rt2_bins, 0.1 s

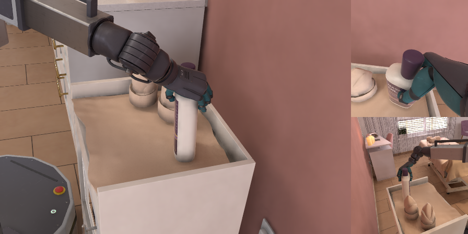R 121 -716 182, 43 14 -89, 44 -89 8, 61, tips 15 3 122, 21 84 123, 4 74 123, -12 73 120, -28 80 107. Camera -680 -1022 708, 76 32 -57, 43 -90 7

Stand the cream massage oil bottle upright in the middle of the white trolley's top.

0 128 128 128 128 128 128 147 129 138 125 128 123 127 128 126 127 128 128 128 128 128 128
